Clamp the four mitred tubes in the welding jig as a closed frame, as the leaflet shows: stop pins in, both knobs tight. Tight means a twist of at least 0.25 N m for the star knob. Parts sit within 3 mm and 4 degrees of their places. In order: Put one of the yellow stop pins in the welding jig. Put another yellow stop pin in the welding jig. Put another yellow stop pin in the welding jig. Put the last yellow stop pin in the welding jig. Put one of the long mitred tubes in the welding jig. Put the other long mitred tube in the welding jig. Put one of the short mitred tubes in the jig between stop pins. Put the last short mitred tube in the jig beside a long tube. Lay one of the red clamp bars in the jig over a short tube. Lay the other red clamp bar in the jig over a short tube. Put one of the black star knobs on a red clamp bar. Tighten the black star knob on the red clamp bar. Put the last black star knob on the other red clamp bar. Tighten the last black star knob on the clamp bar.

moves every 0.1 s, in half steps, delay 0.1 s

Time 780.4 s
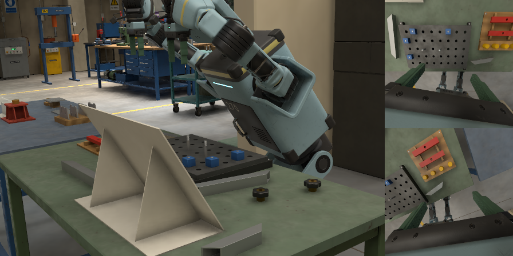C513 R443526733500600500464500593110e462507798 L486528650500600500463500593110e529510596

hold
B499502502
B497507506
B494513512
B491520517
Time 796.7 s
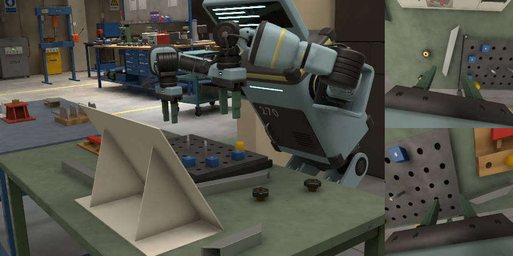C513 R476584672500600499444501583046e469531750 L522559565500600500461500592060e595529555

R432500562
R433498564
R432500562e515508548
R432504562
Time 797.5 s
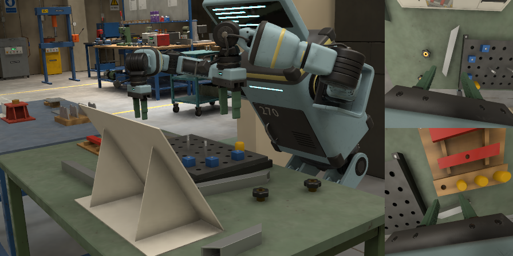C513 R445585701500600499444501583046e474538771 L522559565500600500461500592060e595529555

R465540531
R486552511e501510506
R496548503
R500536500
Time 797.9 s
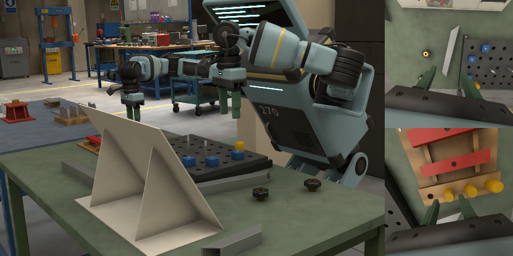C513 R438594706500600500444501583046e475541774 L522559565500600500461500592060e595529555

R500532500
R500532500
R500530500
R502524498
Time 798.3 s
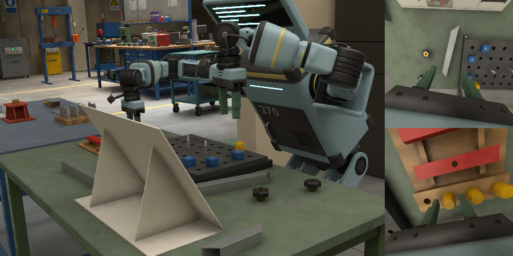C513 R438600707500600500444500583046e475543774 L522559565500600500461500592060e595528555

R502514498
R500508500
hold
hold
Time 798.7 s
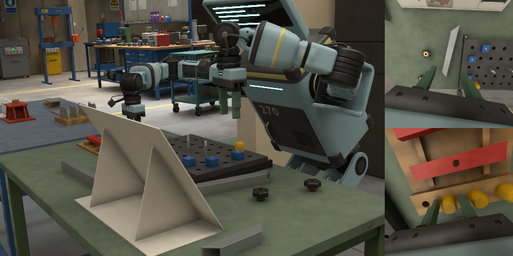C513 R438604706500600500444500583046e475545774 L522559565500600500461500592060e595528555

R500500500500500500460
R500500500500500500460
R500500500500500500462
hold
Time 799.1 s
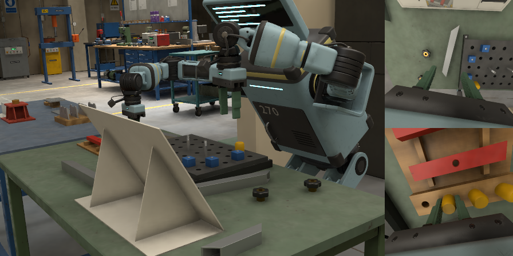C513 R438604706500600500444500583030e475545774 L522559565500600500461500592060e595528555

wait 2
R500486500
R500472500
R500462500
R500462500
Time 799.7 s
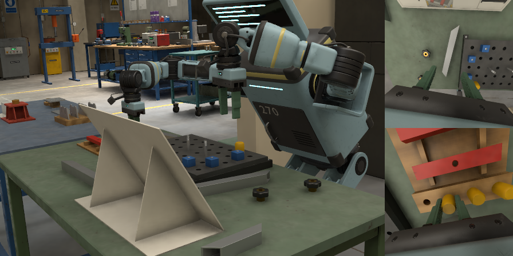C513 R438601706500600499444500583030e475544775 L522559565500600500461500592060e595528555

R500456500
R502448500
R507434497e501474494
R516428489
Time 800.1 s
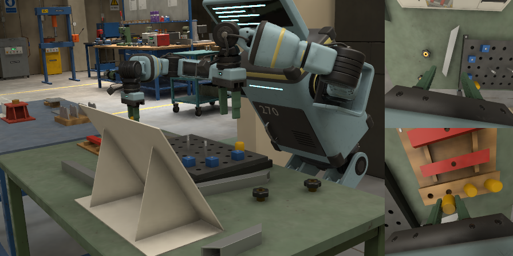C513 R439590706500600499444501583030e475542775 L522559565500600500461500592060e595528555

R539448470
R561476454
R572492448e492488481
R574498449
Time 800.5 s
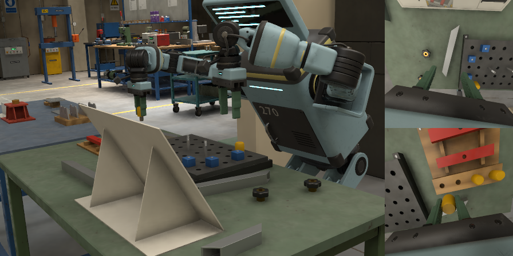C513 R449581699500600500444500583030e475537772 L522559565500600500461500592060e595529555

R574500451
R577498453e493482473
R578496451
R576496451
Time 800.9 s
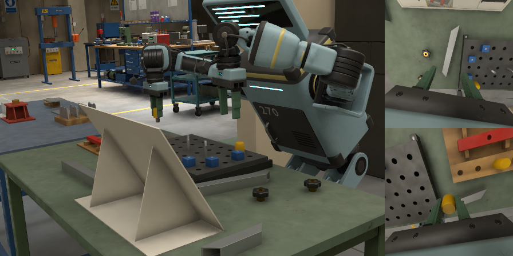C513 R465581689500600500444500583030e473534766 L522559565500600500461500592060e595529555

R576496451
R575496453
R574496451e492476445
R574498449
